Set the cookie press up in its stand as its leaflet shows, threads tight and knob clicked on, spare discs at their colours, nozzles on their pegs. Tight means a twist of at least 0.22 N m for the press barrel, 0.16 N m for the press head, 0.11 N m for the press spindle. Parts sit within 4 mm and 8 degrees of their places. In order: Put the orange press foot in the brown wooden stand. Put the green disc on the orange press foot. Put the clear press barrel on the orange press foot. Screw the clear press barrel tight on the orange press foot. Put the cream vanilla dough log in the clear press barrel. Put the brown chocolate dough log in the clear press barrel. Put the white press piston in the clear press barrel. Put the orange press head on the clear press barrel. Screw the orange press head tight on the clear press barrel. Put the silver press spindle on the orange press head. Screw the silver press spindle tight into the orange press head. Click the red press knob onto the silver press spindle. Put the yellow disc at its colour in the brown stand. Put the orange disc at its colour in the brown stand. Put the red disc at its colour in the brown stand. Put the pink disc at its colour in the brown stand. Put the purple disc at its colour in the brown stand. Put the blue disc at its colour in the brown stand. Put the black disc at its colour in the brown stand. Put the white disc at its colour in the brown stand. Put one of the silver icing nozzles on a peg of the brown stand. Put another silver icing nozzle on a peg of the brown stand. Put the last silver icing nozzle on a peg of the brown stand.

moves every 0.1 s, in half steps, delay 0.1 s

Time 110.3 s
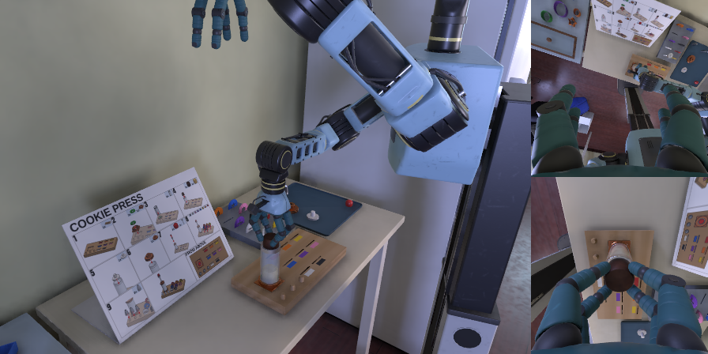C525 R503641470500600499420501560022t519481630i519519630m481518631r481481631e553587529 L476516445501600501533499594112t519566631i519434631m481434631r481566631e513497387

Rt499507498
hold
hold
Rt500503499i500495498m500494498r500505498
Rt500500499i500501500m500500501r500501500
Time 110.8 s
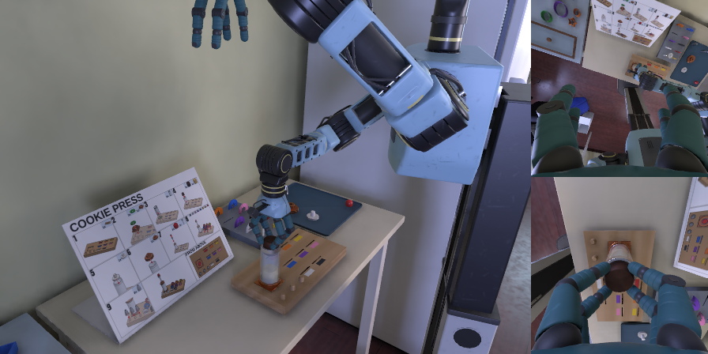C525 R503643470500600499420500560022t519481630i519519630m481518631r481482631e553587529 L476516445501600501533499594112t519566631i519434631m481434631r481566631e513497387

Rt500498500i500502500m500502500r500498500
Rt500496500i500504500m500504500r500496500
Rt500489500i500510500m500512499r500488500
Rt500488501i500512501m500514500r500487500
Rt499492501i500508501m500510500r500491500
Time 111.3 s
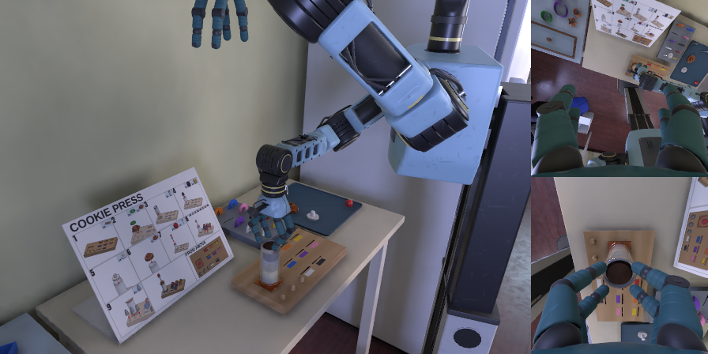C525 R503643470500600499420500560036t519474630i519525630m481525631r481475631e553587529 L476516445501600501533499594112t519566631i519434631m481434631r481566631e513497387

Rt499498500m500504500r500496500
R506490506t500501500
R508472514t500501500e496490517
R515464531e501490535
R523470556
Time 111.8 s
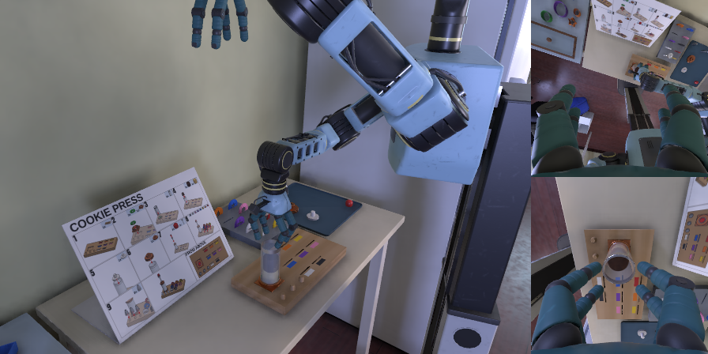C525 R504640471500600499420500560046t519469631i519531631m481531631r481469631e553587530 L476516445501600501533499594112t519566631i519434631m481434631r481566631e513497387

R535484582
R546494603
R554504617
R559510624
R558514626e579480597
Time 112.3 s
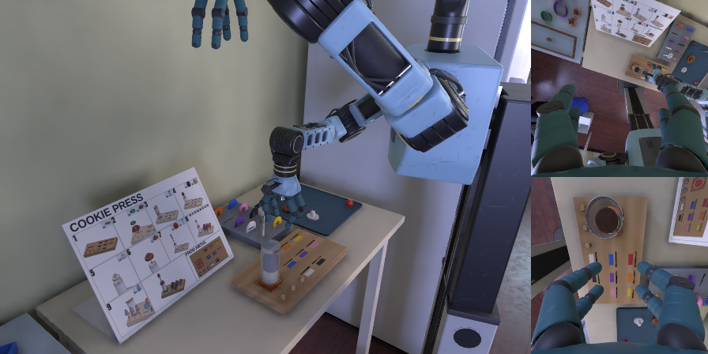C525 R512637491499600499420500560046t519469631i519531631m481531631r481469631e562587547 L476516445501600501533499594112t519566631i519434631m481434631r481566631e513497387

R554516627e581472591
R553520625e583466583
R551524624e583464573
R552526621e584458563
R553528618e582454555
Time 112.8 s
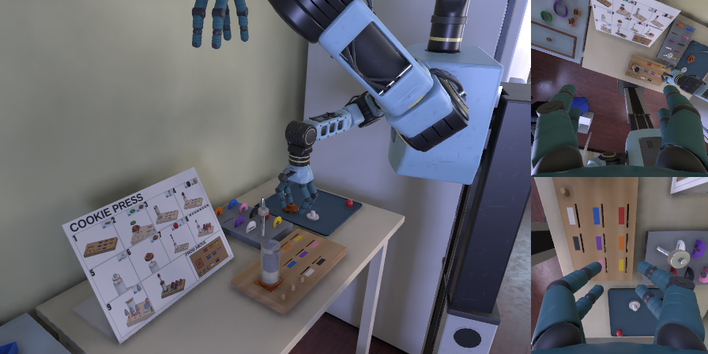C525 R523642518499600499420500560046t519469631i519531631m481531631r481469631e580581567 L476516445501600501533499594112t519566631i519434631m481434631r481566631e513497387

R551530619502502499500
R553532618
R551534619
R552536621
R550540617
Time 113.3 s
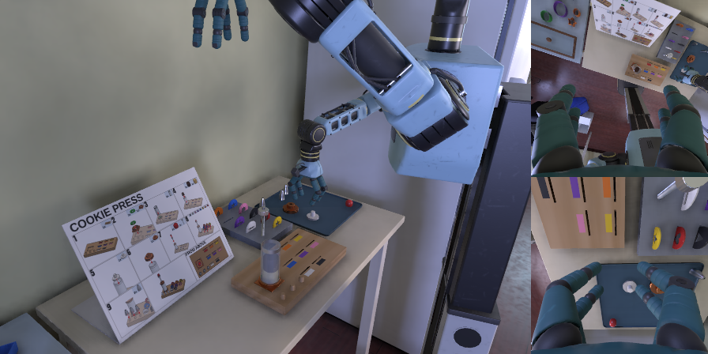C525 R534649545500600499421501561046t519469631i519531631m481531631r481469631e598570578 L476516445501600501533499594112t519566631i519434631m481434631r481566631e513497387

R548542614
R541544604
R540546590
R535544570
R524540546
